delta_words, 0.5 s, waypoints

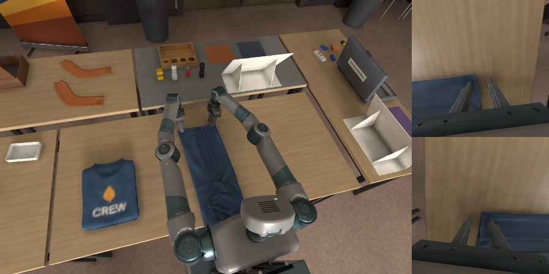R 121 1231 822, -8 99 -15, 28 -12 -95, 43. L -77 1231 776, 15 99 -8, -28 12 95, 44. Base. Camera 1253, 6 86 50, 100 -7 0

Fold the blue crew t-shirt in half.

R near 1 L right 1 up 1 near 1 B500500500
